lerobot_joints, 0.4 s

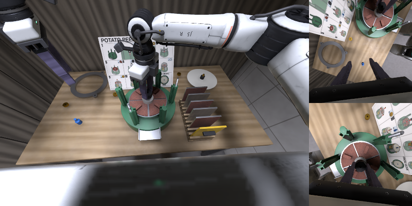R joints 95 10 -92 86 -85 89 -165, 447 13 161, 0 0 -100, 88 -48 0, 40. L joints 106 55 -85 99 102 -106 -14, 451 293 277, 0 0 -100, -86 -51 0, 70. Torso joints 331. Base. Head -3 56. Camera 141 -3 527, 56 -3 -83, -5 -100 0
{"right_j1.pos": 95.2, "right_j2.pos": 9.8, "right_j3.pos": -92.1, "right_j4.pos": 86.4, "right_j5.pos": -84.7, "right_j6.pos": 89.0, "right_j7.pos": -164.7, "right_grip.pos": 31, "left_j1.pos": 105.7, "left_j2.pos": 55.2, "left_j3.pos": -85.2, "left_j4.pos": 98.8, "left_j5.pos": 101.8, "left_j6.pos": -106.0, "left_j7.pos": -13.6, "left_grip.pos": 55, "t1.pos": 330.5, "forward.pos": 0.0, "left.pos": 0.0, "turn_left.pos": 0.0, "pan.pos": -3.0, "tilt.pos": 56.0}

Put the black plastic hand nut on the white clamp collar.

{"right_j1.pos": 94.8, "right_j2.pos": 9.9, "right_j3.pos": -92.5, "right_j4.pos": 86.4, "right_j5.pos": -85.1, "right_j6.pos": 88.7, "right_j7.pos": -164.7, "right_grip.pos": 23, "left_j1.pos": 105.7, "left_j2.pos": 55.1, "left_j3.pos": -85.2, "left_j4.pos": 98.8, "left_j5.pos": 101.8, "left_j6.pos": -106.0, "left_j7.pos": -13.5, "left_grip.pos": 55, "t1.pos": 330.5, "forward.pos": -0.1, "left.pos": 0.0, "turn_left.pos": 0.0, "pan.pos": -2.9, "tilt.pos": 55.9}
